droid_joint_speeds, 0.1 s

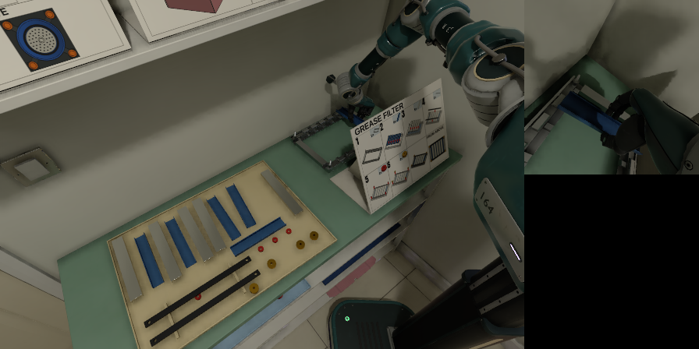R joints 50 93 -115 74 -104 53 -38, 110 -705 916, 0 0 -100, -81 -59 0, 30, tips 15 25 124, 23 69 125, 6 70 125, -10 43 56, -22 42 51. Torso joints 891. Base. Camera 399 218 1649, 8 -65 -76, -100 -5 -7

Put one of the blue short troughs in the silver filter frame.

[-0.01, 0.00, -0.01, -0.02, 0.01, -0.02, -0.01, 0.84, 0.000, 0.000, 0.000, 0.000, 0.000, 0.000, 0.000, 0.000, 0.000, 0.000, 0.000, 0.000, 0.000, 0.000, 0.000, 0.000, 0.000, 0.000, 0.00]
